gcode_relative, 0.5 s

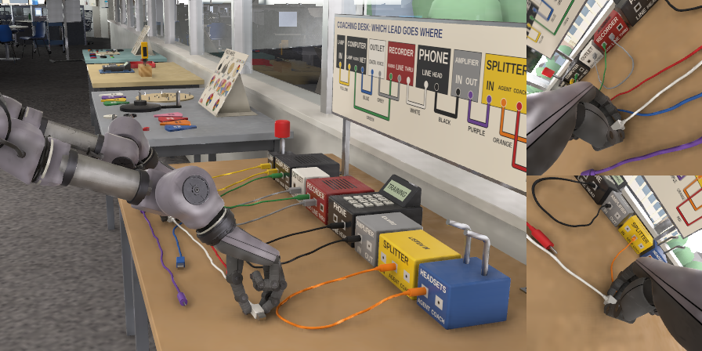R 618 -240 816, 0 -17 -98, 100 0 0, 14, tips 15 33 125, 22 62 126, 5 62 125, -11 40 66, -27 38 60. L 602 258 816, -2 18 -98, -99 -13 0, 15, tips 15 -31 124, 22 -61 125, 5 -60 126, -11 -40 66, -27 -37 60. Base. Camera 271 -1148 1291, 36 90 -26, 93 -37 0

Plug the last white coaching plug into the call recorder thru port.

T1 G91 G1 X0.0 Y0.0 Z0.0 A0.0 B0.0 C0.0 S0.0
T1 M100 (thumb) 3.7 30.5 -16.0
T1 M100 (index) -1.3 -14.9 -6.8
T1 M100 (middle) 0.0 -14.3 -7.8
T1 M100 (ring) 0.0 0.3 -3.8
T1 M100 (little) -0.1 -0.5 -2.8
T2 G91 G1 X0.0 Y0.0 Z0.0 A0.0 B0.0 C0.0 S0.0
T2 M100 (thumb) 2.8 -28.0 -12.5
T2 M100 (index) -1.5 13.5 -5.6
T2 M100 (middle) 0.0 13.0 -7.6
T2 M100 (ring) 0.0 0.0 -3.3
T2 M100 (little) 0.0 0.2 -2.7
